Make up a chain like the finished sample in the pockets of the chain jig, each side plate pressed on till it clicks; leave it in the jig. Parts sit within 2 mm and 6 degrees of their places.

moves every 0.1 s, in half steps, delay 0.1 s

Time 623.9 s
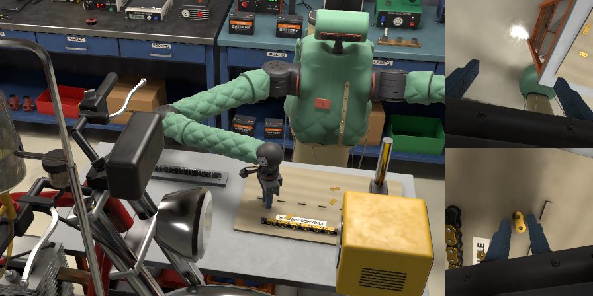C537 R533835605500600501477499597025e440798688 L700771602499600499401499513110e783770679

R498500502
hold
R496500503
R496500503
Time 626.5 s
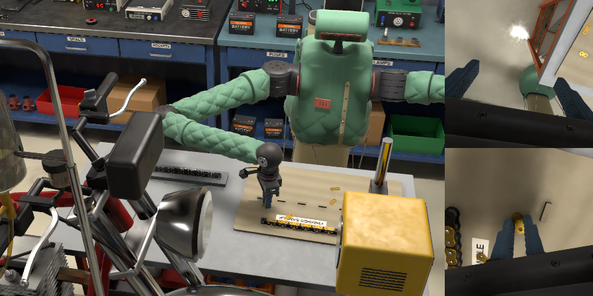C537 R533835605500600500477500597015e439799688 L700771602499600499401499513110e783770679

R493460505
R478438514500502498500
R458432524500504500500
R433452534500508500500
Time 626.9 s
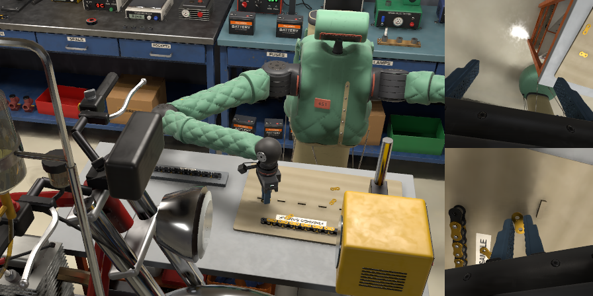C537 R531828606500600500478500598015e439796690 L700771602499600499401499513110e783770679

R420478541500510500500
R410494542500512500500
R410498542500512500500e462504574
R412498542500510500500e467500575
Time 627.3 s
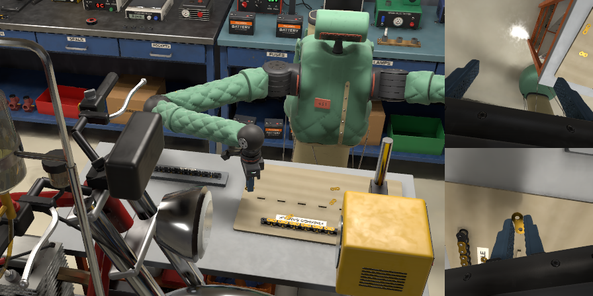C537 R516822614500600500485500599015e431795703 L700770602499600499401499513110e783770679

R412498544500510500500e469500575 Le494502491
R414498544502510500500
R414494544500510500500
R415500546500512500500
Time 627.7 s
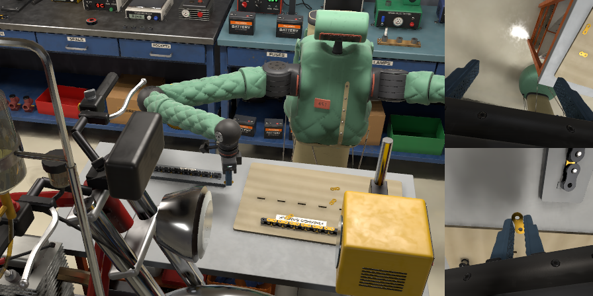C537 R498822622501600500492500600015e423795721 L700770602499600499401499513110e783770679

R414496544500512500500
R414496542500510502500
R416498541500510502500
R414498542500512500500
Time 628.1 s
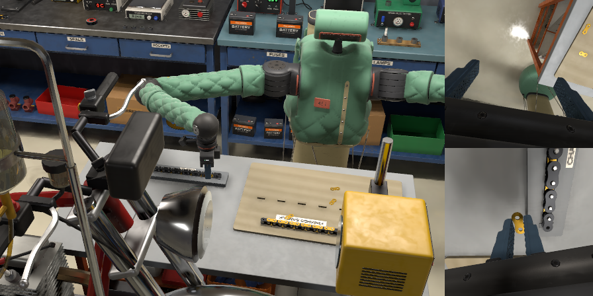C537 R480822631501600500500500600015e418796738 L700770602499600499401499513110e783770679

R414498542500512500500
R414496544500510500500
R416496543500510502500
R416498543500510502500
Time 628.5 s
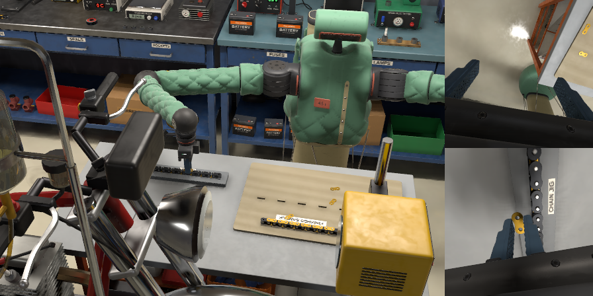C537 R463822638501600500507500600015e416796754 L700770602499600499401499513110e783770679

R418500543500510500500
R426508540500510500500
R439518533500508500500
R454522525
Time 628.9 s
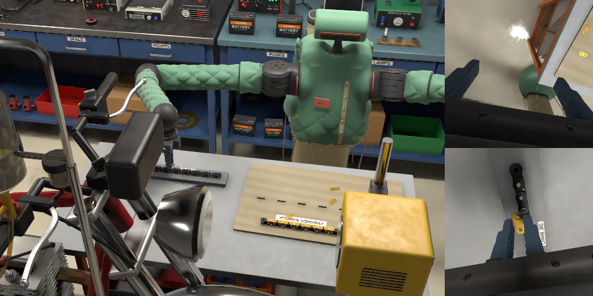C537 R444823648501600500515500599015e416796768 L699770602499600499401499513110e783770679

R471516517500502502500
R487506508
hold
hold
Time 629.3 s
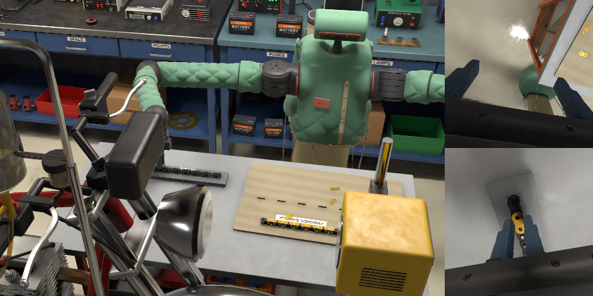C537 R437827651501600500518499598015e416796774 L699770602499600499401499513110e783770679

hold
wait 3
R504494501
R506494501
hold
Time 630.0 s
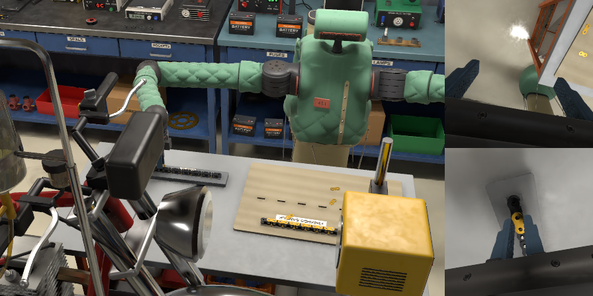C537 R437827651500600500518500598015e416796774 L699770602499600499401499513110e783770678

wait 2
R502498500
hold
R502500502
R502500502
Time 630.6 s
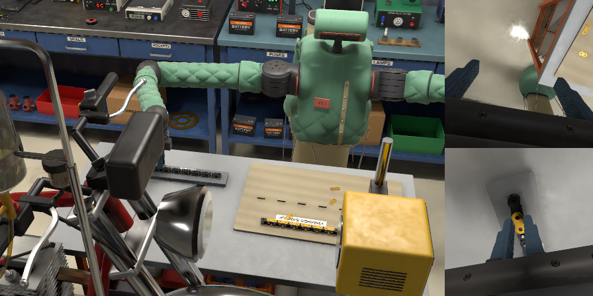C537 R437827651500600500518500598015e416796773 L699770602499600499401499513110e783770679

hold
hold
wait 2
R502498502
hold
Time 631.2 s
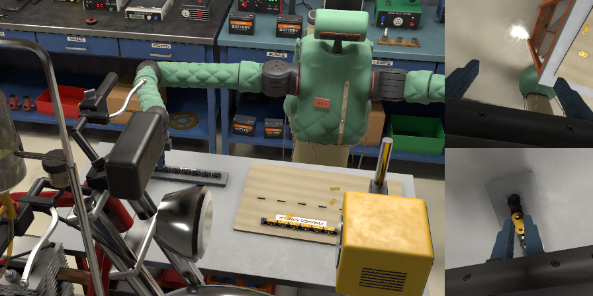C537 R437828651500600500518500598015e416796773 L699770602499600499401499513110e783770679

hold
R500498502
hold
R502498502
R502498502
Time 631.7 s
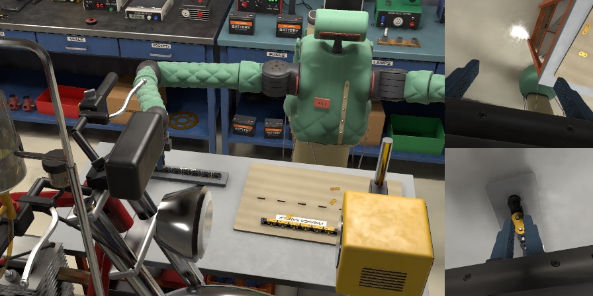C537 R437828651500600500518500598015e416796774 L699770602499600499401499513110e783770679

R502500502
hold
R502498502
R502498502
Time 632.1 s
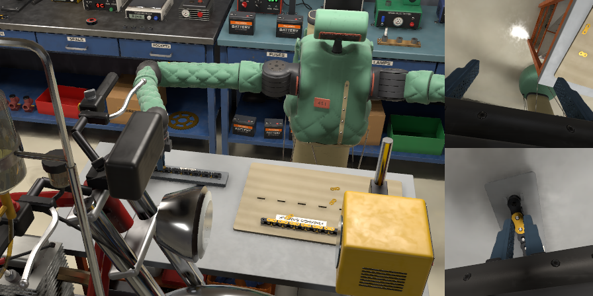C537 R437829651500600500518500598015e416796774 L699770602499600499401499513110e783770679

hold
R502498502
R503500504
hold
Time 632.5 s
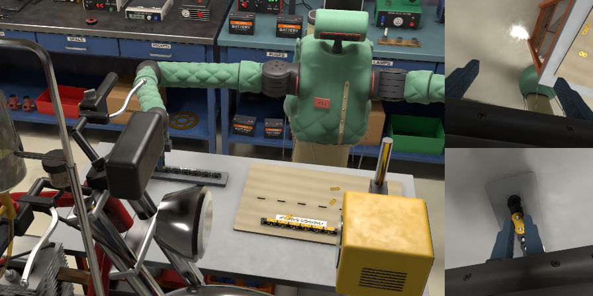C537 R437829651500600500518500598015e416796774 L699770602499600499401499513110e783770679

R502500502
hold
hold
R502500502
R502502502
hold
R502504502
R502506502
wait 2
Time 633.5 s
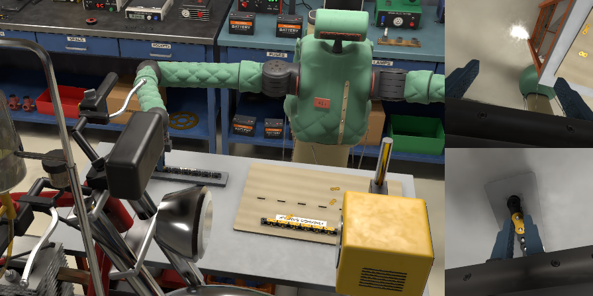C537 R437829651500600500518500598015e416796774 L700770602499600499401499513110e783770678

hold
hold
hold
hold
R502504502
R502502502
R502500502
R502498502
hold
R502496502
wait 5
R502494502
hold
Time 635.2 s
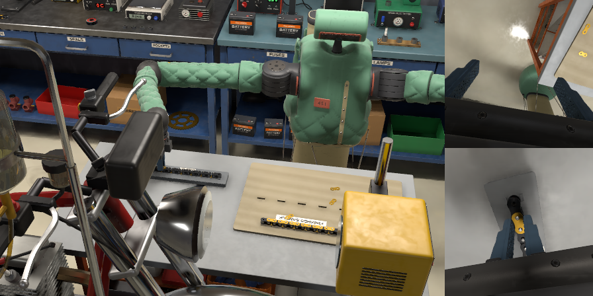C537 R437829651500600500518500598015e416796774 L699770602499600499401499513110e783770679

R502494502
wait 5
R502498502
hold
R502500502
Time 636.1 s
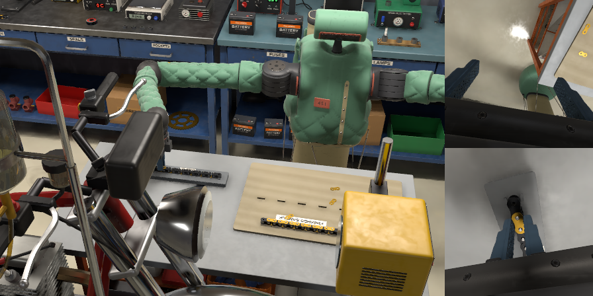C537 R437829651500600500518500598015e416796774 L699770602499600499401499513110e783770679

hold
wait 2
R502498502500500500514
R502498502500500500510
hold
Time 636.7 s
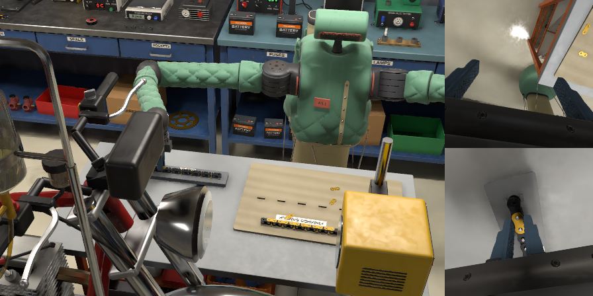C537 R437829651500600500518500598023e416796774 L699770602499600499401499513110e783770678

hold
hold
hold
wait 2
R502476502
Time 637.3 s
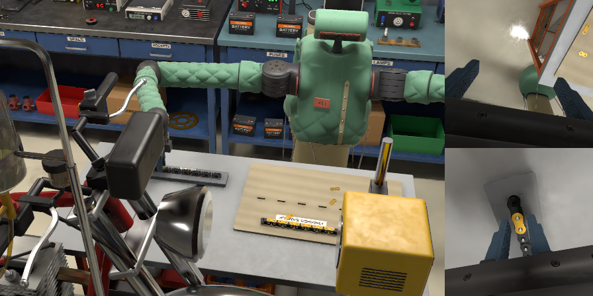C537 R437829651500600500518500598025e416796774 L699770602499600499401499513110e783770679

R506458499
R534460484500492500500
R565474466500484500500
R584486457500482500500
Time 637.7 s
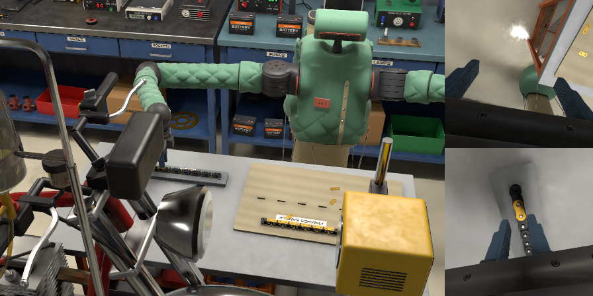C537 R441823649501600500514500599025e416796771 L700770602499600499401499513110e783770679

R589494454500482500500e502498420 Le495500493
R590496456500482500500e504494418
R590492456500482500500
R592496455500482500500
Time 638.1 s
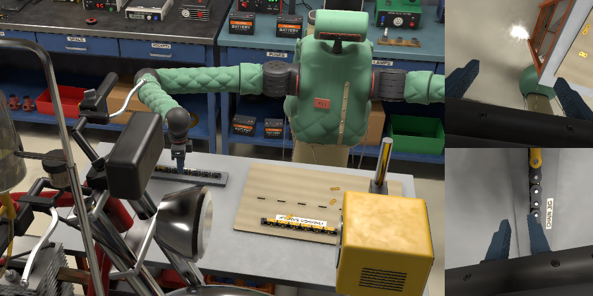C537 R459822639500600501501499600025e416796757 L699770602499600499401499513110e783770678

R588498456500484498500
R587498454500482498500
R586496456498482500500
R586496456498482500500e522494409
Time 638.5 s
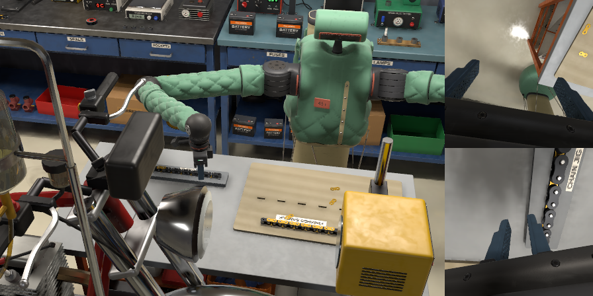C537 R477822629501600501488499599025e418796740 L700770602499600499401499513110e783770679

R588496456500484500500
R586496456500484500500
R587498454500482500500
R585498454500482498500
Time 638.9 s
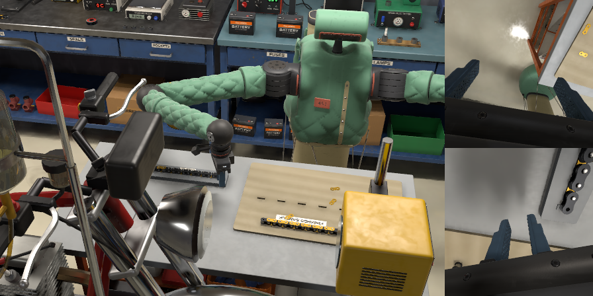C537 R495822620500600501476499597025e423795722 L700770602499600499401499513110e783770679

R588498456500482498500e539496410
R584498459498482500500 Le494502491
R586496456498482500500e545500411
R586494456498484500500e549506410
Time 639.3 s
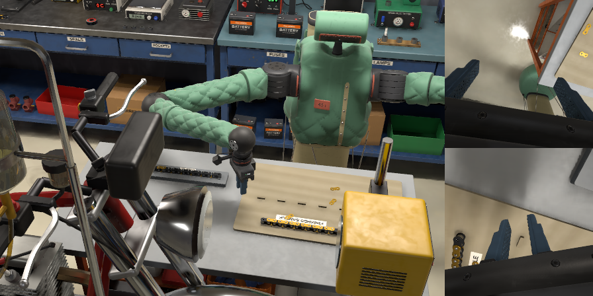C537 R513822610500600501464499593025e430794705 L700770602499600500401499513110e783771679

R584502459500484500500e552508414
R582496457500482498500
R584496457500482498500
R583496455498482500500
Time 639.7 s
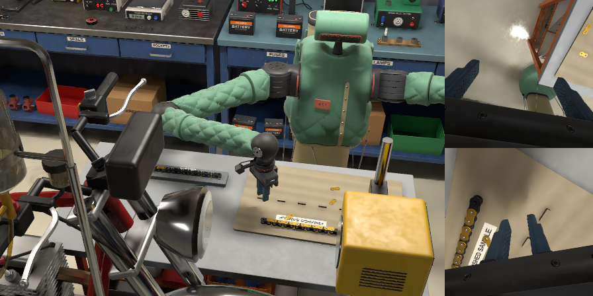C537 R531822601501600501452499588025e440794688 L700771602499600499401499513110e783771679

R584502457498484500500
R571522465500486500500
R552540474500490500500
R532538484500494498500
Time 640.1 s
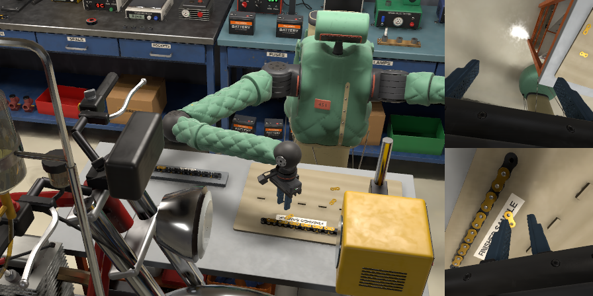C537 R546824593500600501444499583025e452794673 L700771602499600499401499513110e783771679

R521526490498496498500
R509510496
hold
R498498502
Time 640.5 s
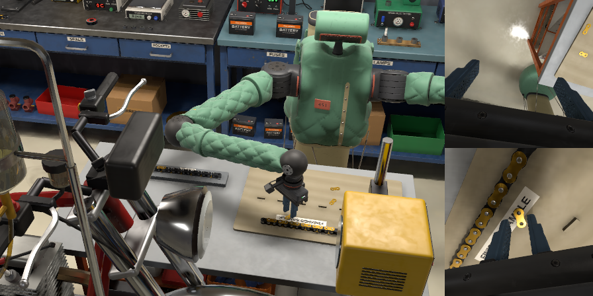C537 R551831590500600500441500581025e455797670 L700770602499600499401499513110e783771679

hold
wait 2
R496498503
R494498503
hold
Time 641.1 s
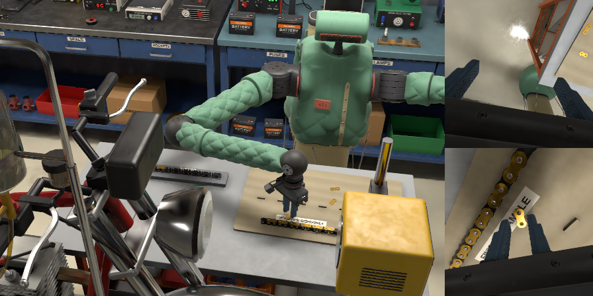C537 R551831590500600500441500581025e455797670 L700771602499600499401499513110e783771679

hold
hold
R498500502
R499502504
R501506504
